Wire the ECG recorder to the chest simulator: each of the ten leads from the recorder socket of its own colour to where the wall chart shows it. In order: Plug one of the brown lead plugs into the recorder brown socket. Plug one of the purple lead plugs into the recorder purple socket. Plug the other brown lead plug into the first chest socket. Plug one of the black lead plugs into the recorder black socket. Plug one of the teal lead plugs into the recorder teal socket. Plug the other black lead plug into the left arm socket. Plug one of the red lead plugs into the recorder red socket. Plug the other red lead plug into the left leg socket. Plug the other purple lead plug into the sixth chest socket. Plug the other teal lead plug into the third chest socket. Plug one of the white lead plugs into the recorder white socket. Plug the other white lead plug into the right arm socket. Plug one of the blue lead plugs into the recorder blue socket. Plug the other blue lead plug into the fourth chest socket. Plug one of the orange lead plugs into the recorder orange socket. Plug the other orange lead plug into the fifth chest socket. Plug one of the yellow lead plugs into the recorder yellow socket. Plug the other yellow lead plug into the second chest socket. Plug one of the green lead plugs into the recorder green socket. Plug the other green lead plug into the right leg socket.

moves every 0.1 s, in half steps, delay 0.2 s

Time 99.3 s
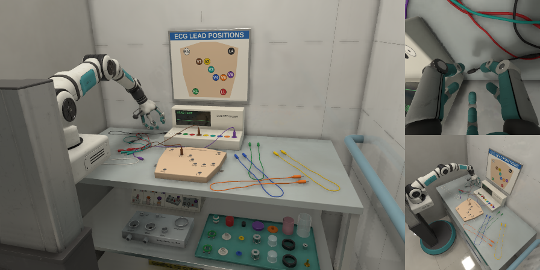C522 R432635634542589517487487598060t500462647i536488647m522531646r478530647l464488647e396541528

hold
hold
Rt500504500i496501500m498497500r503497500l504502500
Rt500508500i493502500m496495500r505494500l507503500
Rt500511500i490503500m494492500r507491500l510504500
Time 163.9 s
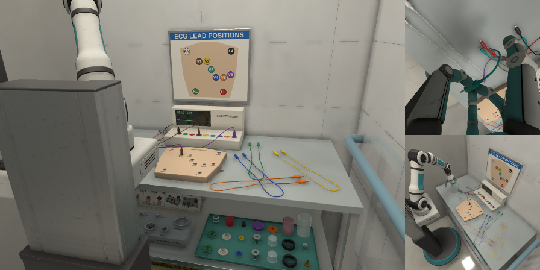C522 R389611561511599510599489498009t500488632i589471645m507511632r493510632l408470644e411487479

R561498589512446492500
R559494588514446493500
R562496588515446495500
R563498586514446496500
R563500586514446496500
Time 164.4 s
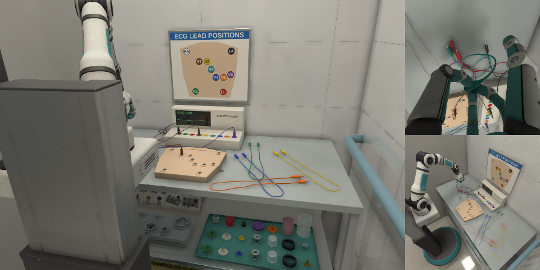C522 R405611586509596525588480544009t500488632i589471645m507511632r493510632l410471645e417493488

R563496589514446499500
R563494586514448502500
R560494583514448502500
R560494583514448502500
R562494585513450503500
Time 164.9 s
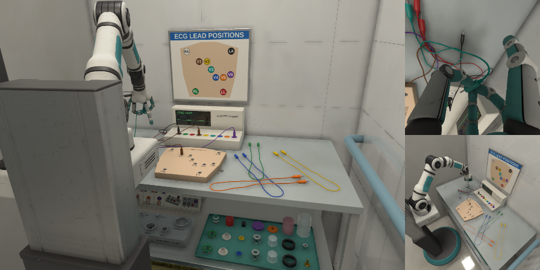C522 R421610611494593537557473578009t500488632i589471645m507511632r493510632l410471645e427502498

R563496583512454505500
R561498576512458505500
R555500555507470504500
R549502532504486501500
R531500513
